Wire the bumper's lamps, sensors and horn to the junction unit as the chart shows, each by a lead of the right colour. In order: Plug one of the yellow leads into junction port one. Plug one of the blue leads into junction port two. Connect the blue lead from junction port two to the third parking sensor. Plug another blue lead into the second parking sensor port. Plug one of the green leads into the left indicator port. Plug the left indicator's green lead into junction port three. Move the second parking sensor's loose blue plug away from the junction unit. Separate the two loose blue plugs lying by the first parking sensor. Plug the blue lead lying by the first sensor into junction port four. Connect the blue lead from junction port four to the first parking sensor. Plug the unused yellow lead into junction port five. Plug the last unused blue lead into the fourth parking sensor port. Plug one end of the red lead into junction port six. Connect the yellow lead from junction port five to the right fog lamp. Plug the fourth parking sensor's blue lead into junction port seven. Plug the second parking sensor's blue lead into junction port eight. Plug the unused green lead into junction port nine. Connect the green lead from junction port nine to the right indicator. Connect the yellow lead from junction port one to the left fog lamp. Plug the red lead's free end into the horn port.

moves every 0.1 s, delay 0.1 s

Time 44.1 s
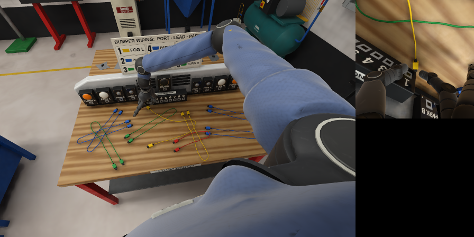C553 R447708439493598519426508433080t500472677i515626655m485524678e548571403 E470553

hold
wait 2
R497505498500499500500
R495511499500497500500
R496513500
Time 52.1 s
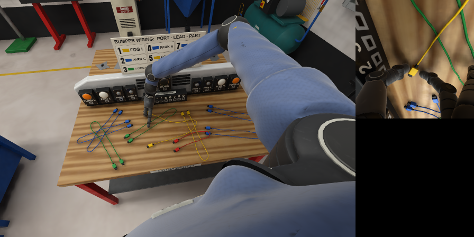C553 R446715430478597509500509400076t500476677i515626655m485523678e554568403 E470553

R499499499
hold
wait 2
Rt500508500m500491500
Rm500492501
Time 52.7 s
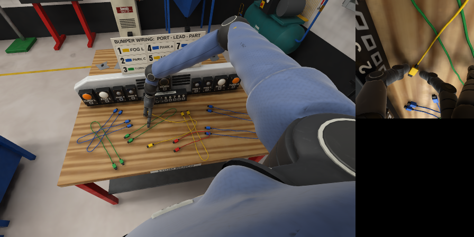C553 R446715430478597509500509400075t500476677i515626655m485522678e553568403 E470553

Rm500492501
Rt500507500m500494500
Rt500509499m500493499
Rt500511498m500491497
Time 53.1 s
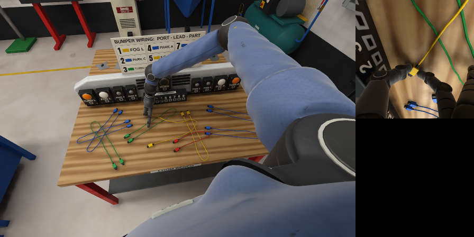C553 R446715431477597509500509400066t500483678i515626655m485516680e553568403 E470553

Rt500511496m500490495
Rt500509495m500491496
Rt500508494
R500500498t500505495m500489495
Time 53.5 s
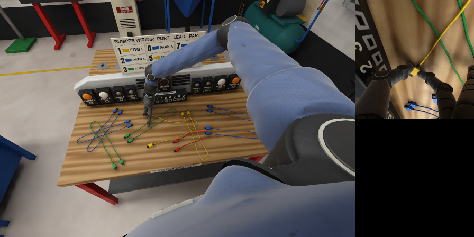C553 R446715431477597509500509400064t500485677i515626655m485518679e553568403 E470553

Rt500504495m500488495
Rt500504497m500487495
R500497499
R500490499
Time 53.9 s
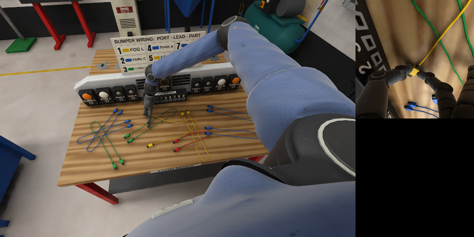C553 R446715430478597509500509400065t500483675i515626655m485516678e553568403 E470553

R500481498
R499474498e502484502
R499473499e501483502
R499482499e500491501
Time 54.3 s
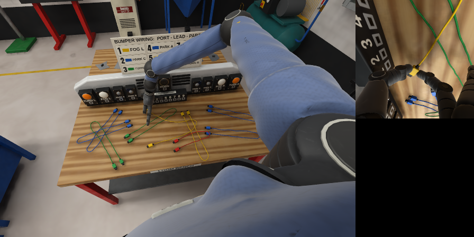C553 R446707430477597509500509400065t500483675i515626655m485515678e555563403 E470553

Re499500500
hold
R500499499
hold
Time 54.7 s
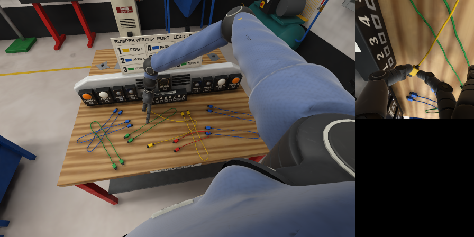C553 R446705430478597509500509400065t500483675i515626655m485515678e555560404 E470553

R500498498500501500500
R502497497500506500500
R505496495499513500500
R508494493498521501500
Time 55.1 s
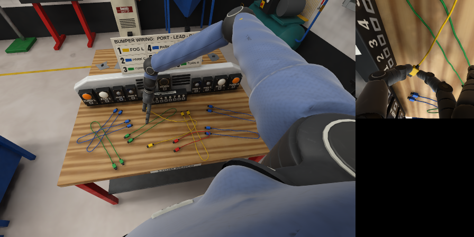C553 R447704430478597510494509401065t500483675i515626655m485515678e556561404 E470553

R510494491498527502500
R511495490498530502500
R511497490498531502500e509508498
R510499491499530502500
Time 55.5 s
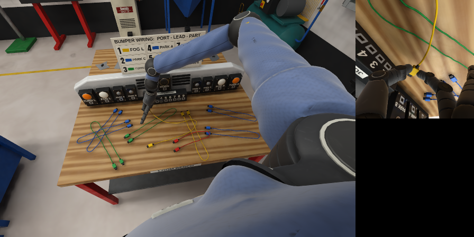C553 R451703427480597515455505411065t500483675i515626655m485515678e562564403 E470553

R509502494499528502500
R506507503499521501500
R502511513500514501500
R499513519500507500500
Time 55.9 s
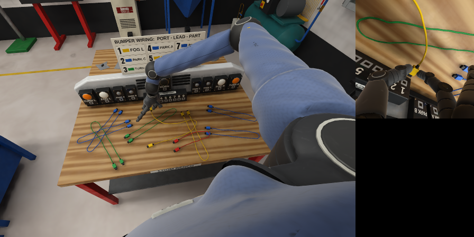C553 R455705427484597520426502432065t500483675i515626655m485515678e564568402 E470553

R497512519
R497505512
hold
hold
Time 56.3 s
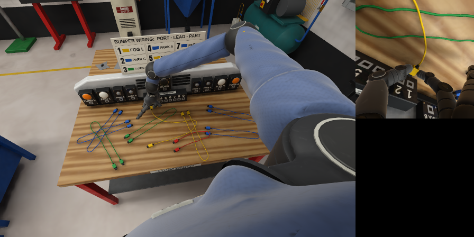C553 R454710434485597520424502435065t500483675i515626655m485515678e561572402 E470553

hold
hold
R493499502501500501500
R488498505
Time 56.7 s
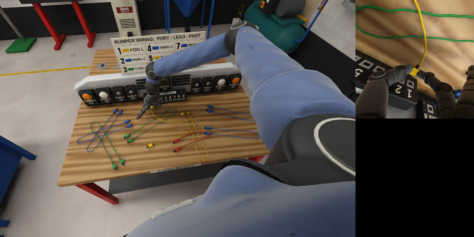C553 R454710434485597521424502435065t500483675i515626655m485515678e561572402 E470553

R486497507501499501500
R488497507e487500501
R492498507
R495497506
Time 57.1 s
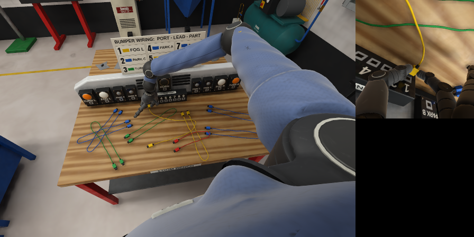C553 R449710437484596521425502434065t500483675i515626655m485515678e557572402 E470553

R498498504
hold
hold
hold
hold
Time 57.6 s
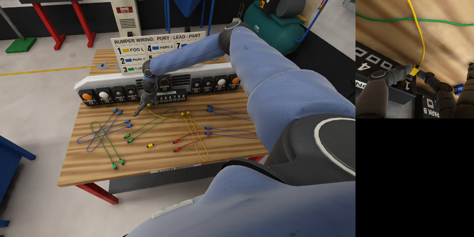C553 R448710439484596522425502434065t500483675i515626655m485515678e556572402 E470553

hold
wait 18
R500498499
R499498505501501499500
R497498510501502499500
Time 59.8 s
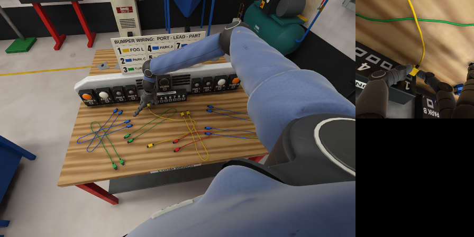C553 R448710439484596522425502434065t500483675i515626655m485515678e556572402 E470553

R497498507
hold
hold
Rt500493500m500503500
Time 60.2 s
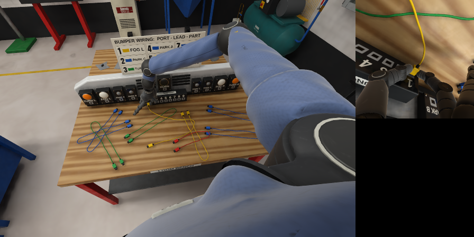C553 R447709442485596522423503436064t500484674i515626655m485515678e554572402 E470553

Rt500487500m500504500
Rt500488499m500506500
Rt500487500m500504500
Rt500489501m500499500
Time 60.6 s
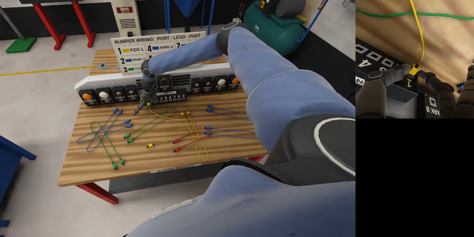C553 R447710442485596523423503436073t500477674i515626655m485519678e554572402 E470553

Rt500493502
Rt500500503m500497500
Rt500507503
Rt500508503
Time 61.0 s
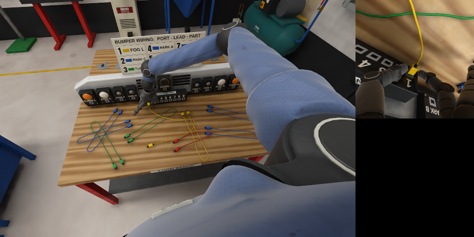C553 R447709442485596524423504437078t500472674i515626655m485518678e554572403 E470553

Rt500511501
Rt500511498
Rt500508495
Rt500497496
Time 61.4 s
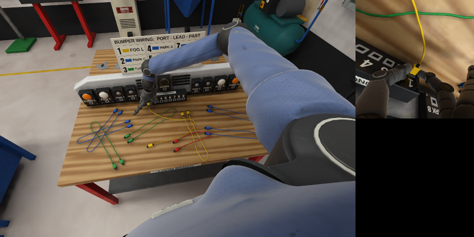C553 R447710442485596523423503436066t500483677i515626655m485518678e554572402 E470553

Rt500492497m500498500
R500497498t500492497m500497500
R501494494t500489498
R502493490500498499500t500489501m500499500
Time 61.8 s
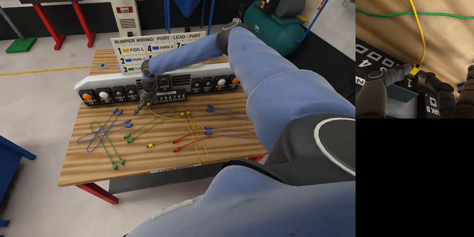C553 R447709442485596523423503436069t500479672i515626655m485517678e554572402 E470553

R502497487500497497500t500495503m500501500
R501501487499495495500t500501504m500502500
R499504490499493493500t500504503
R499505493500493492500t500503502
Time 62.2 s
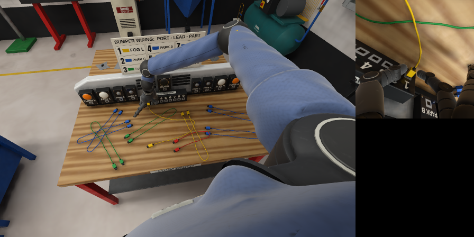C553 R448709437487597522426506433078t500471674i515626655m485517678e553571402 E470553

R499505494501493492500m500501500
R500504495501494493500
R500501496e487498500
R501499497500499499500
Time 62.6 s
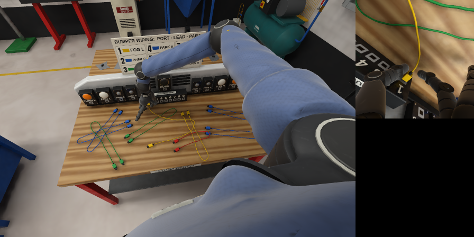C553 R448711435495597522434514426075t500474676i515626655m485518678e546571403 E470553

R500498498
hold
hold
hold
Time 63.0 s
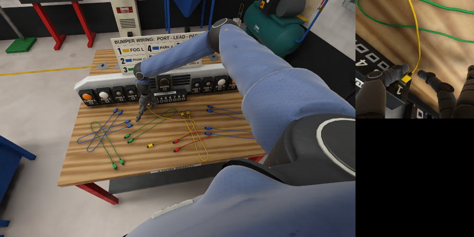C553 R448712435496597522435514425076t500474676i515626655m485518678e544570403 E470553

hold
hold
Rt500511501m500492500
hold
R499498499t500512500
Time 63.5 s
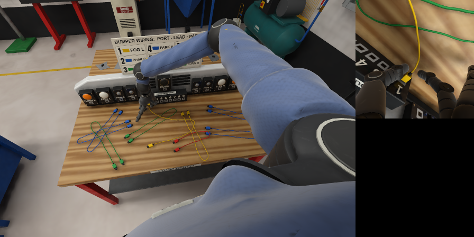C553 R448712435496597522435514425073t500476677i515626655m485517679e544570403 E470553

hold
hold
Rt500504499
Rt500502500
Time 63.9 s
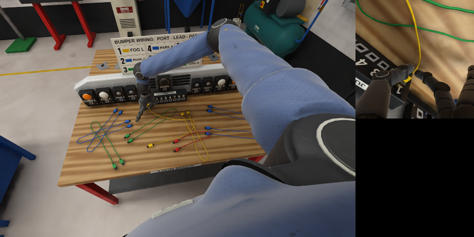C553 R448712435496598522435514425059t500487677i515626655m485511678e544570403 E470553

Rt500501500
hold
hold
R499498501
R498497504
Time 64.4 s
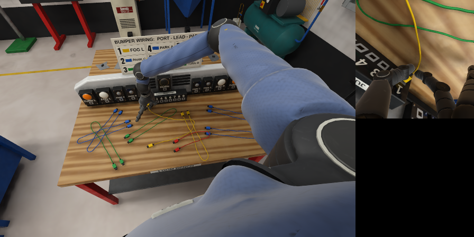C553 R448712435496597522435514425057t500488677i515626655m485510678e544570403 E470553

R497497509t500499500
R497497512
R497497511t500495501
Rt500492503m500498499
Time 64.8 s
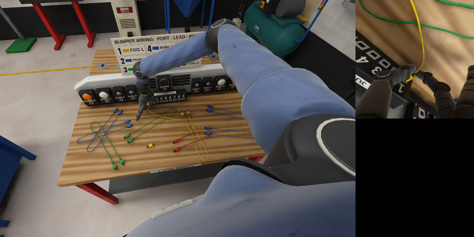C553 R448711438496598521435514425055t500491675i515626655m485512679e543570403 E470553

Rt500487504m500497497
Rt500483506m500496497
Rt500481506m500496497
R497496504t500481506
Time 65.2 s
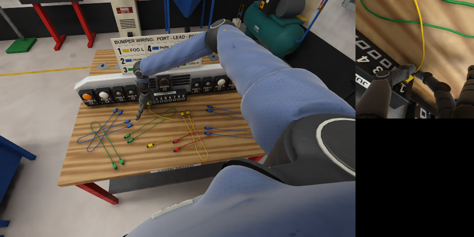C553 R448712439496598521435514425056t500489676i515626655m485510677e542570403 E470553

R499496499m500499501
R501494493t500485505m500501502
R504485490t500493502m500502502
R508477489500498500500t500509498m500502501
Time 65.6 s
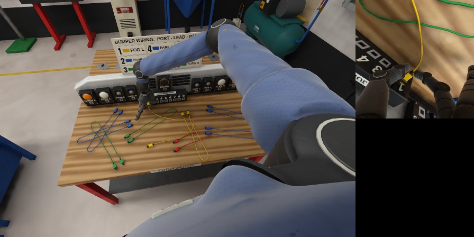C553 R448711437496598522435514425071t500474681i515626655m485509677e544570403 E470553

R523478492500495500500t500513496
R540487495500491500500t500512496e544488500
R553494498500489501500e554490497
R557496500499488501500e560491494
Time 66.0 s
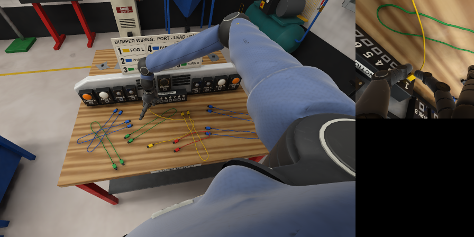C553 R458704434494597522441514421061t500484678i515626655m485510678e557564403 E470553

R558498500499487501500t500502499e560493491
R559499499499487501500e560493488
R558497499500488501500t500501500e560492485
R558498499500487501500e556493483
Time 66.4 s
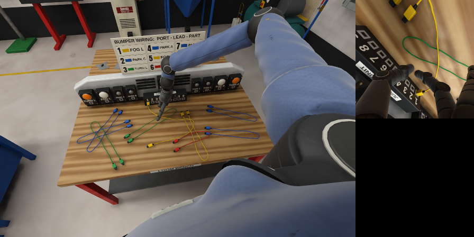C553 R481703434489597520456513411058t500488676i515626655m485510678e582559400 E470553

R558500499499487501500
R559501500499488501500
R558501500500488501500
R558501499500487501500e547495476
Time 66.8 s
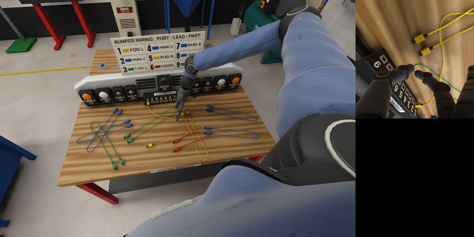C553 R506703435484597516473512404057t500488677i515626655m485510678e606557391 E470553

R558502499499487501500e544497475
R557503500499488501500e544505472
R558504500499488501500e539507473
R558504500499487501500
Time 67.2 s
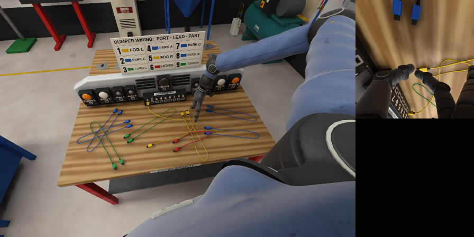C553 R531705435480597512492511401057t500488677i515626655m485510678e625556380 E470553

R555503499500488501500
R550503499500489500500
R539502499500492500500
R527501500500494500500
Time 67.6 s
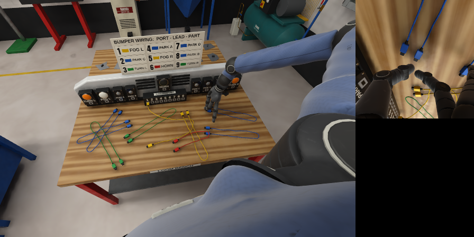C553 R554707436477597508510510401057t500488677i515626655m485510678e639556370 E470553

R513499499
R503498499
R500498499
hold
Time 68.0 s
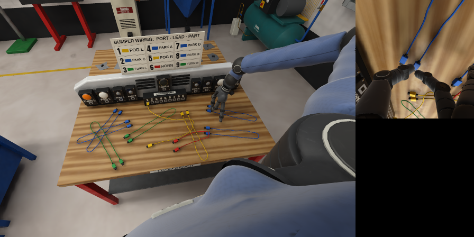C553 R561708436476597506515510402057t500488677i515626655m485510678e642556367 E470553

R500498499500500500500
hold
Rt500488500m500508500
hold
Rm500509500
